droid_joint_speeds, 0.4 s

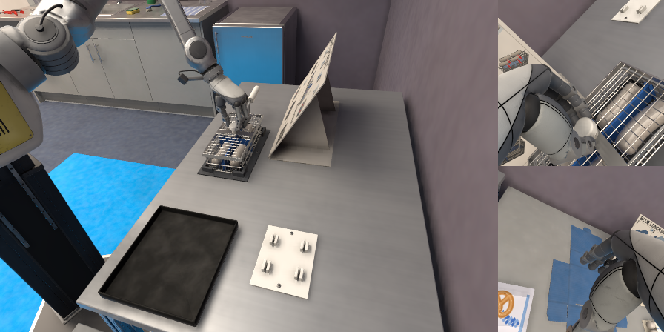R joints 60 64 -35 115 -118 92 -126, 585 -219 258, 0 0 -100, 100 0 0, 104, tips 9 -10 133, 25 112 135, 7 113 135, -11 113 131. L joints 53 126 -111 126 -29 -9 126, 348 551 100, 1 1 -100, -100 -10 -2, 21, tips 15 -30 134, 26 -68 135, 6 -67 135, -11 -47 60. Torso joints 747. Base. Camera 902 -26 583, -51 58 -63, 78 62 -7

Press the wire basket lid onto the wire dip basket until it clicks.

[0.00, 0.00, 0.00, 0.00, 0.00, 0.00, 0.00, 0.00, 0.000, 0.000, 0.000, 0.000, 0.000, 0.000, 0.000, 0.000, 0.000, 0.000, 0.000, 0.000, 0.11, -0.02, -0.12, -0.02, -0.07, -0.02, 0.06, 0.94, -0.003, 0.000, 0.000, 0.000, 0.000, 0.000, 0.000, 0.000, 0.000, 0.000, 0.000, 0.000, 0.000, 0.000, 0.000, 0.000]
